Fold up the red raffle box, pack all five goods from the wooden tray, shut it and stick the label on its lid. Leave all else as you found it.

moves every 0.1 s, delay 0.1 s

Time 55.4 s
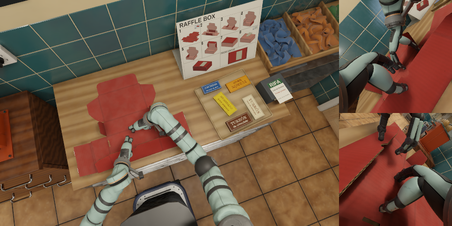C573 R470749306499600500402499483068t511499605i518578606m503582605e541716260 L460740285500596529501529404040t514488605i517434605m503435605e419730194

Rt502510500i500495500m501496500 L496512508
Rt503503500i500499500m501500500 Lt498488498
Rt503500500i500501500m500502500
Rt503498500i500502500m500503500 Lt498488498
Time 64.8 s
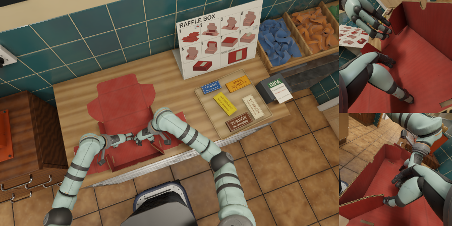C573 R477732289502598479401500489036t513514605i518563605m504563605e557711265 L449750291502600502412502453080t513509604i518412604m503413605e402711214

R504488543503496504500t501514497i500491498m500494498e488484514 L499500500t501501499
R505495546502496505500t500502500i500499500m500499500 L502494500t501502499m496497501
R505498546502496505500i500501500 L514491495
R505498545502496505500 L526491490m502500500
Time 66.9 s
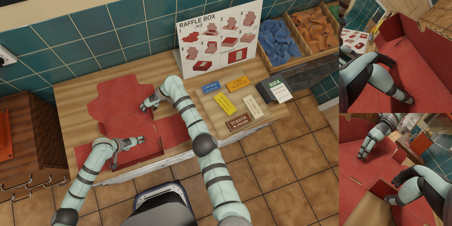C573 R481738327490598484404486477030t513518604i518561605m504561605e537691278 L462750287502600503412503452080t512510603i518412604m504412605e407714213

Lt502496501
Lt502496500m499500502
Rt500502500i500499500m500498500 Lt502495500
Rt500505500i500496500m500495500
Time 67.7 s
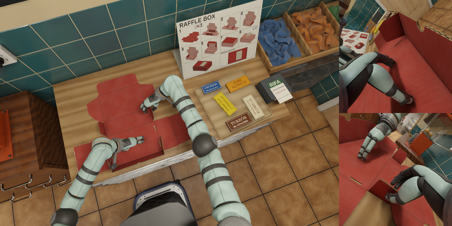C573 R481738327490598484404486477020t513523604i518556605m504556605e537691278 L462750287502600503412503452080t513509602i518412604m504410606e407714213

Rt500504500i500496500m500495500
Rt500504500i500496500m500495500 Lm498503502
Rt500504500i500496500m500495500
Rt500504500i500496500m500495500
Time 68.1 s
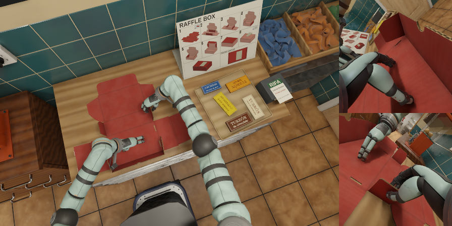C573 R481738327490598484404486477009t513528605i518551605m504549605e537691278 L462750287502600503412503452080t513510602i518412604m504411606e407714213

Rt500505500i500496500m500495500 Lm498503501
Rt500505500i500496500m500495500
Rt500505500i500496500m500496500
Rt500500499i500495500m500499499 Lt503494502m498503502
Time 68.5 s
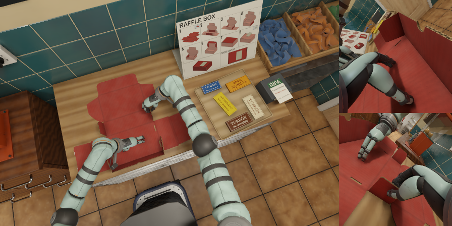C573 R481738327490598484404486477002t513531605i518547605m504545606e537691278 L462750287502600502412503452080t513510602i518412604m504411605e407714213

Rt500499499i500495500 Lm498504502
R501499500502501501500t501514495i499494497m500494497
R502498498504501501500t503527488i498487492m501490495
R503496495506501502500t505538479i498480487m501486493 Lt503494501
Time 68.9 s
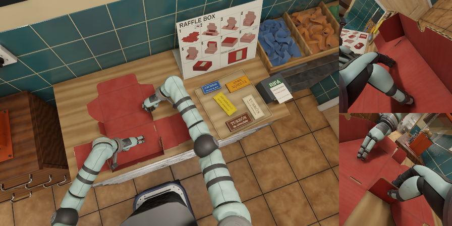C573 R481738327489599488404486477000t513533604i519543605m504544606e540694276 L462750287502600502412503453080t513511603i518412604m504412605e407714213

R503494491509501503500t505535479m501486492
R505493486513501503500i495482489 Lm498503503
R506493482515502504500t506533480i497480489m501485492
R507495479515502504500i498480488 Lt502495501
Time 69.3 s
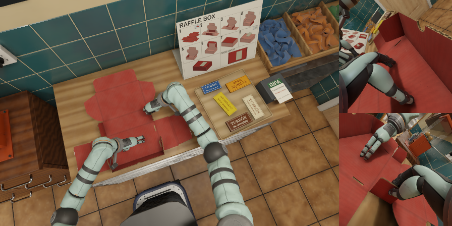C573 R483735322485599507404487477000t511534604i518543604m503545606e552707269 L462750287502600502412503453080t513510603i518412604m504411605e407714213

R508497477513502504500
R508501477511502504500
R507504478510501503500 Lm498504502
R507507480510501502500
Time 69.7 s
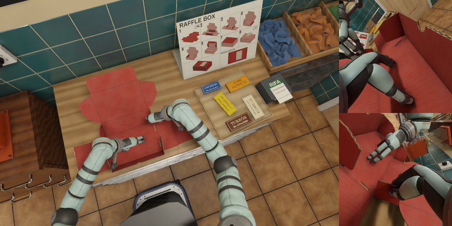C573 R485735314480595525404486477000t510535604i517543604m503545606e560715260 L462750287502600502412503453080t513510602i518412604m504411605e407714213

R506509481509501502500e509521471
R505510483508501502500
R505511486507501502500t510533480m502484491 Lm498504502
R504512489506501502500
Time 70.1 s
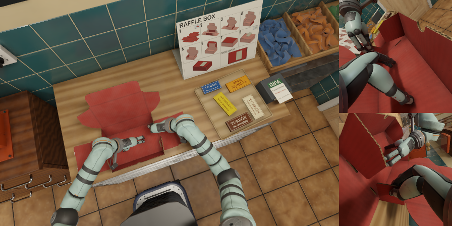C573 R487738307477589540404486477000t509535604i517543604m503545606e565724248 L462750287502600502412503453080t513510602i518412604m504411605e407714213

R502514492505501501500 Lm498505503
R502513496
R501512500
R500510502t511533480
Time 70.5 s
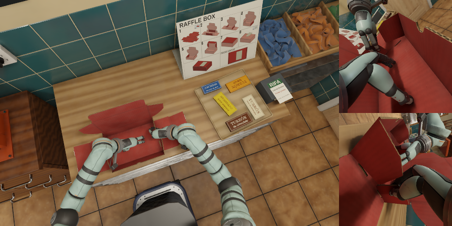C573 R488742303476585546404486477000t509535604i517543604m502545606e566728240 L462750287502600503412503452080t512510603i518412604m503411605e407714213

hold
hold
Lm500506502
Lt504496501
hold
Lt505496501
Rt512533480 Lm500506502
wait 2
Lm500506502
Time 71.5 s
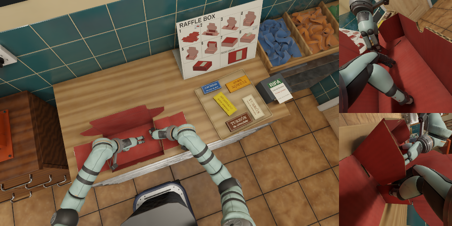C573 R488742303476585546404486477000t511535604i517543604m502544606e566728240 L462750287502600503412503452080t512510603i518412604m503411605e407714213

hold
Lt505496501m501507502
hold
hold
hold
Lt505496501
hold
hold
hold
Lm500508502
hold
Lt506495501
hold
Rt513533480m502484491
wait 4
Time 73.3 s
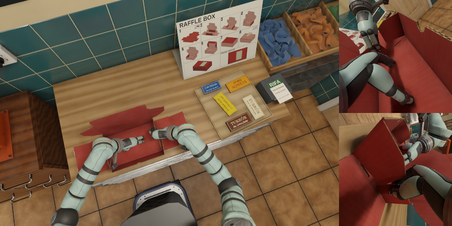C573 R488742303476585546404486477000t512535604i518543604m504544606e566728240 L462750287502600503412503452080t513510603i518412604m504411605e407714214

Rm500483490
Lm501508503
Lt505496501
hold
hold
Lt504496501
hold
hold
hold
Lm500509503
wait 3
Lt503496500
hold
Rt513533479
Lt503496501m500509502
hold
hold
Lt502496501
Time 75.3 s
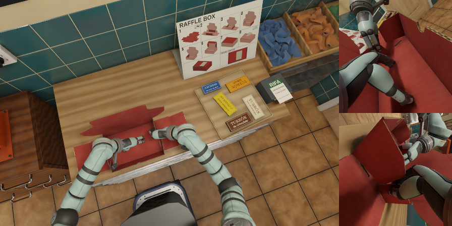C573 R488742303476585546404486477000t512535604i518543604m504544606e566728240 L462750287502600503412503452080t513509602i518412604m503412605e407714213

hold
hold
hold
hold
Lm501508502
hold
hold
hold
Lt501496500
hold
hold
Lt501496501m501509503
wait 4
Rt513533479m501483489
Lt500496501
hold
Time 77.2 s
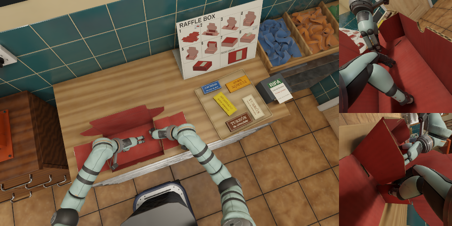C573 R488742303476585546404486477000t512535604i518543604m504544606e566728240 L462750287502600503412503452080t513509602i518412604m503411605e407714213

hold
R501506504m502484490
hold
Lt500496500
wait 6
Lm501510502
hold
hold
hold
hold
Lt499496501
hold
Lt499494503i500502501m501509502
L496497499t499486503i500510501m500509501
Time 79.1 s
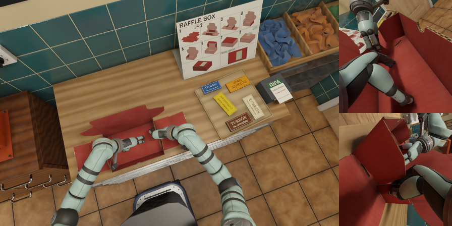C573 R488742303476585546404486477000t512535604i518543604m503545605e566728240 L462750287502600503412503452080t513510602i518412604m503412605e407714213

L491477497t500488502i500515501m500513500
L489458497m500511499
L488452496499501500500t500497500i500503500m500504500
L482456493502502498500t500496500i500503500m500505500
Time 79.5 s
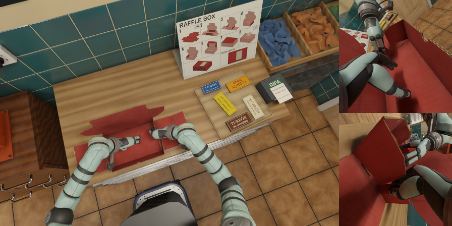C573 R488742304476586546404486477000t513535604i518543604m503545605e567728240 L458738286500600501412501452060t513498605i518426605m503424605e400708216

L474462489506503495500t500491500i500506500m500503500e476493485
L466470486509505492500t500501500i500499500m500501500e476501473
L460479485510506490500t500498500i500501500m500501500e477504466
L456486487507505490500t500501500i500499500e480501468
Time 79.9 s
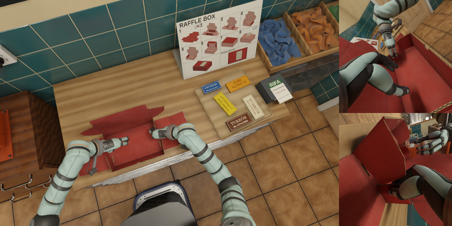C573 R488742304476586546404486477000t513535604i518543604m503545605e567728240 L446723281509599512410514458053t513493605i518428606m503427605e389707205

L454491489502505491500e482497475
L452495489499505492500
L452497490498504492500
L452503490499503491500
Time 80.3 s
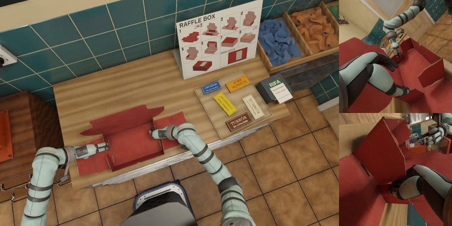C573 R488742304476586546404486477000t513535604i518543604m503545605e567728240 L426720276524596514411527465053t513493605i518428606m503428605e382704196

L453511489501503490500
L455517488502502489500
L457522489503500488500
L467530491503500491500
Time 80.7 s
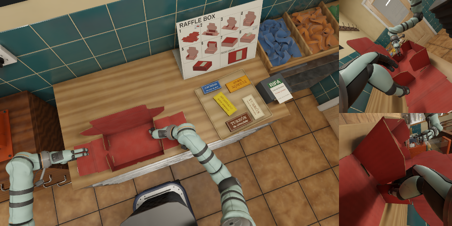C573 R488742304476586546404486477000t513535604i518543604m503545605e567728240 L406726271540590515415543468053t513493605i518428606m503428605e380705189

L479538494502500495500
L490539498501500498500
L498535500
L510522504
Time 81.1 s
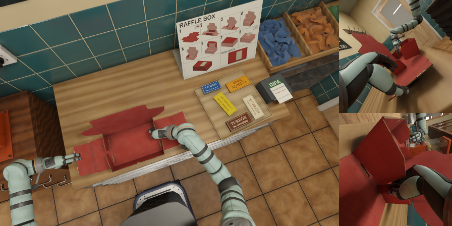C573 R488742304476586546404486477000t513535604i518543604m503545605e567728240 L398740269548586517419551470053t513493605i518428606m503428605e383709190

L524507508
L528490509
L524475507
L522464507
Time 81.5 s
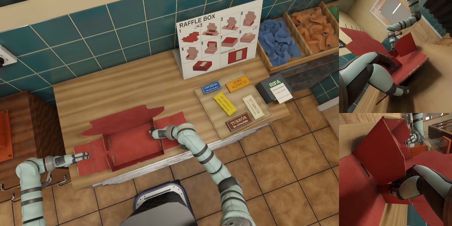C573 R488742304476586546404486477000t513535604i518543604m503545605e567728240 L406744271547587517419550470053t513493605i518428606m503428605e387712192

L525458508
L531461510
L536466513e505500512
L538475514
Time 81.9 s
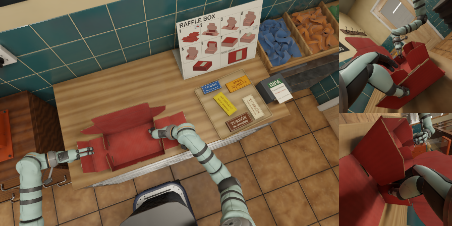C573 R488742304476586546404486477000t513535604i518544604m503544605e567728240 L416728275546587517418549470055t512495605i518428606m503428605e385710192

L538484513t500496500
R501507501t504533479m501486493 L537493513t500495500
L534499512
L526501508t500498500
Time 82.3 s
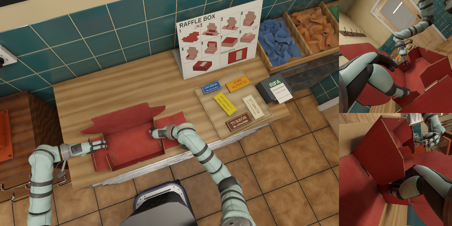C573 R488743304476586546404486477000t513535604i518543604m503544605e566728240 L433721281546587517419549470054t513494605i518428606m503428605e389711199

L516502505t500501500
Rt507532480 L508502502t500501500
hold
hold
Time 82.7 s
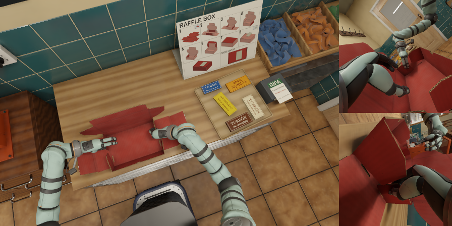C573 R488743304476586546404486477000t511535603i518544604m504545606e567728240 L441722283547587517419550470052t513493605i518428606m503428605e393713202

hold
Rt508532480m500484491
L494497498t500505500i500496500m500496500
L476492492499499502500t500510500i500490500m500491500
L461488485498497504500t500515499i500485499m500485500
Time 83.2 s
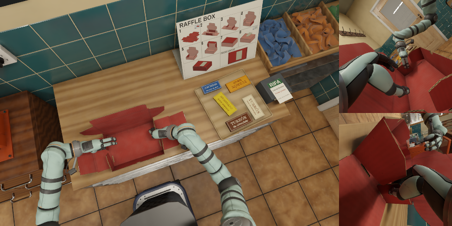C573 R488743304476586546404486477000t512535603i518544604m504545606e567728240 L440722283547587517419550470054t513494605i518427606m503427605e393712201

L457490479498493505500t500514499i500487499m500486500
L461494476498488505500
L467497476497485504500e486499462
L472499478497483503500
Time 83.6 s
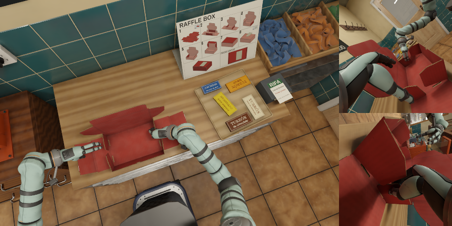C573 R488743304476586546404486477000t512535604i518544604m504545606e567728240 L421718274538590520420543459080t513510604i518412604m503412606e382708190

L475502478497483503500
L476503478497483503500
L476502478497483503500
Rt509532480 L477503479497483503500
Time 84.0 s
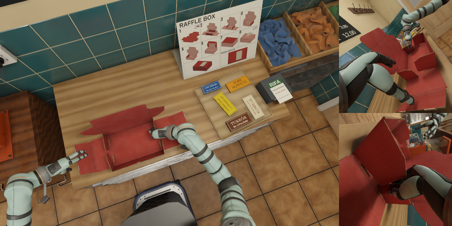C573 R488743304476586546404486477000t512535604i518544604m504545606e567728240 L409719265528593525432538437080t513511603i518413605m503410605e379708172

L480506481498482503500
L483508483498482502500e508504470
L484509485498483501500
L486509487498485501500
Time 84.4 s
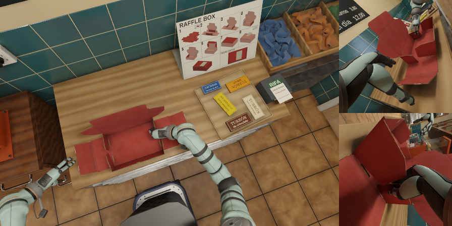C573 R488743304476586546404486477000t512535604i518544604m504545606e566728240 L399722256517594528450533420080t513511603i518413605m503410605e379707157

L493505493499491501500
hold
hold
hold
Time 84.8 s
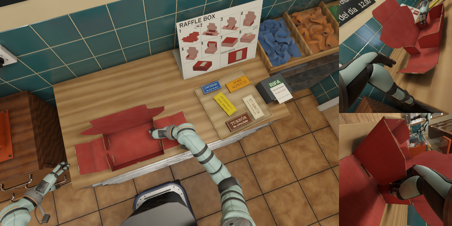C573 R488743304476586546404486477000t512535604i518544604m504545606e566728240 L394725252513595529462531413080t513511603i518413605m503410605e382708151

hold
Rt510533480m501483490
hold
hold
hold
hold
hold
hold
hold
hold
hold
hold
hold
hold
hold
hold
hold
hold
Rt511533480i498480489
hold
hold
hold
hold
hold
hold
hold
hold
hold
hold
Rt511533480i498480488m502482489
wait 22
Rt512533479i499481489
hold
hold
hold
hold
hold
hold
hold
hold
hold
Rm502482488
hold
hold
hold
Ri499481490m502481488
hold
hold
hold
hold
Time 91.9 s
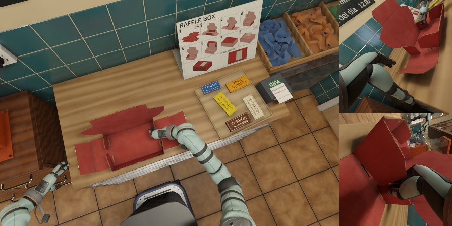C573 R488743304476586546404486477000t513535604i518544605m503544605e566728240 L394725252513595529462531413080t513511603i518413605m503410605e382708151

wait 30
Rt512532480m503481487
hold
hold
hold
hold
hold
hold
hold
hold
hold
hold
hold
hold
hold
hold
hold
hold
hold
hold
hold
hold
hold
hold
hold
Rm503480486
hold
hold
hold
hold
hold
hold
hold
hold
hold
hold
hold
hold
hold
hold
hold
hold
hold
R502504502 L501502505502507498500t500496501i500501500m500501500
L501505510504513495500t500489502i500506501m500507500
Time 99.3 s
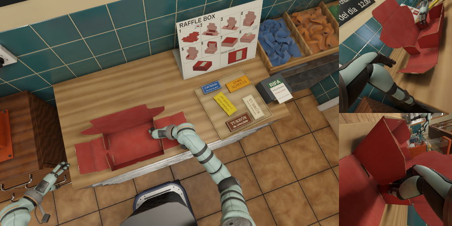C573 R488743304476586546404486477000t513535604i518544605m503544605e566728240 L394725253513595529461532414080t513511603i518413605m503410605e382708151

R501503502 L500506512505515494500t500484501i500511500m500512500
L500506511506516494500t500486501m500511500
L501506510506516494500t500490500m500511500
R502503501 L501506511506515494500t500490500i500506499m500512500
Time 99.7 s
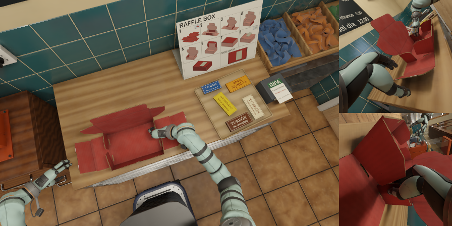C573 R488743304477586546404486477000t514535604i518544605m503544605e566728240 L395729258532589531444544430058t513494605i518425605m503423605e382711161

L501506511506515494500t500495500i500511500m500512500
L501505511506515494500t500496500i500511500m500507500
L501505511505515495500t500496500i500505500m500505500
L502506511505515495500i500503500m500503500
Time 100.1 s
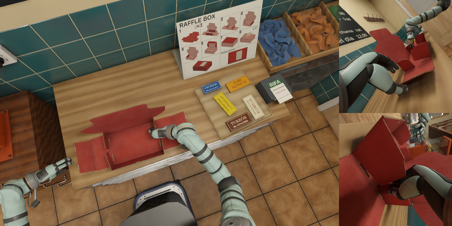C573 R488742304477586546404486477000t514535604i518544605m503544605e566728240 L395731263546583531435555447042t513489605i518435605m503434606e383712170

L502506512506515494500
L503507512506515494500t500497499i500504499m500502499
L508513511504513496500t501487497i500510498m500505498
L514518511503510498500t500499500i499500500m500501500
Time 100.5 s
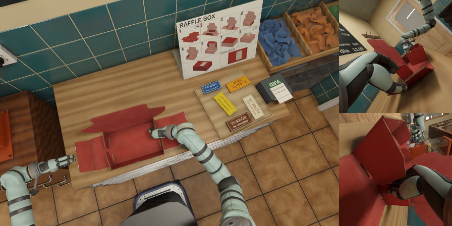C573 R488742304477586546404486477000t514535604i518544605m503544605e566728240 L397736268561575525431566470031t513483604i518440605m503437605e385711189

L518520510502505499500i500497501
L518520507m500498501
L512512504
hold
